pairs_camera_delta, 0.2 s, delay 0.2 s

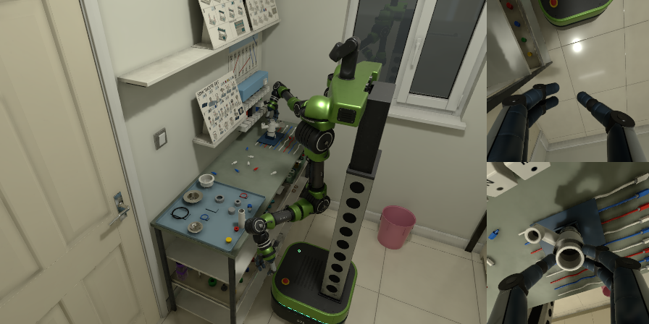R 205 -302 2323, 0 83 55, 70 -40 60, 37, tips 0 -25 146, 12 29 146, -12 28 147. L 100 488 1453, 0 83 55, 68 40 -61, 26, tips 0 22 146, 12 -21 146, -12 -21 146. Base. Camera 1980, 0 -83 -56

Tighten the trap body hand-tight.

R: position x=+0 y=+0 z=+2 rotation rx=+0.0 ry=+40.3 rz=+27.0 grip=-17 thumb thumb_x=+0 thumb_y=+7 thumb_z=-2 index index_x=+0 index_y=-8 index_z=-1 middle middle_x=+0 middle_y=-10 middle_z=-2 | L: position x=+0 y=+0 z=+0 rotation rx=+0.1 ry=+0.0 rz=+0.0 grip=-1 index index_x=+0 index_y=+0 index_z=+0 middle middle_x=+0 middle_y=+0 middle_z=+0 | base forward=+0 left=+0 turn_left=+0.0
